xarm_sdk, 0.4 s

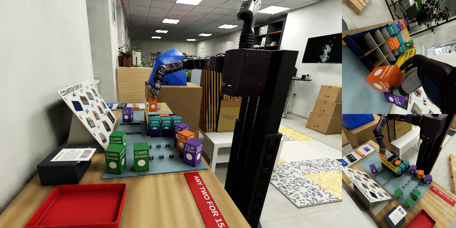R 472 -281 157, 41 0 -91, 1 100 0, 30, tips 13 10 105, 13 69 105, 5 37 55, -8 33 49, -18 33 45. Base. Camera 583 772 386, -21 -93 -30, -98 21 4
arm.set_servo_cartesian([472.4, -281.3, 157.4, 179.8, 24.2, 179.3])
arm.set_gripper_position(317)
arm.move_thumb(13.0, 10.2, 104.6)
arm.move_index(12.5, 69.1, 105.4)
arm.move_middle(5.2, 36.6, 55.5)
arm.move_ring(-8.2, 33.2, 49.5)
arm.move_little(-17.7, 32.8, 44.6)
base.move(0.0, 0.0, 0.0)

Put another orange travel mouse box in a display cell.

arm.set_servo_cartesian([479.8, -199.6, 191.4, 179.8, 24.1, 179.4])
arm.set_gripper_position(163)
arm.move_thumb(13.0, 26.2, 102.5)
arm.move_index(13.7, 54.7, 103.6)
arm.move_middle(5.2, 37.1, 53.9)
arm.move_ring(-8.2, 34.2, 48.2)
arm.move_little(-17.7, 33.8, 43.3)
base.move(-0.1, 0.2, 0.0)
